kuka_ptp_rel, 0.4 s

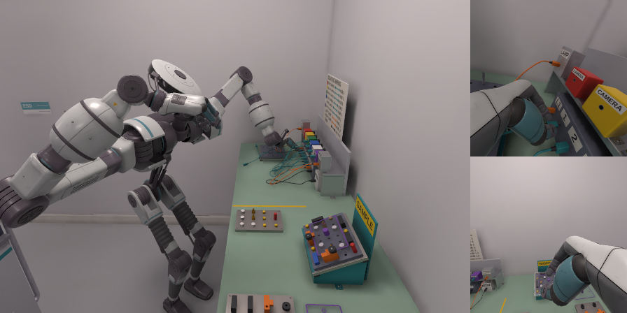R joints 113 80 -34 133 105 -66 61, 495 -204 524, 11 62 -78, 96 15 25, 9, tips 21 37 153, 23 79 155, 9 54 92. L joints 53 116 -76 123 13 -67 -154, 366 830 55, 66 43 -62, 55 -84 0, 1, tips 23 -43 153, 24 -72 154, 9 -56 80. Torso joints 392. Base. Camera 1070 -854 786, -55 74 -40, 81 58 -4

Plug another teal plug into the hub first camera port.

R: PTP_REL {A1 0.10, A2 -0.20, A3 -0.02, A4 -0.06, A5 -0.11, A6 -0.15, A7 0.10}
R: GRIP(9.4)
L: PTP_REL {A1 1.14, A2 -0.38, A3 -0.56, A4 -0.37, A5 0.09, A6 -0.03, A7 -0.77}
L: GRIP(0.5)
L: SET_thumb({thumb_x -0.1, thumb_y -1.1, thumb_z -0.7})
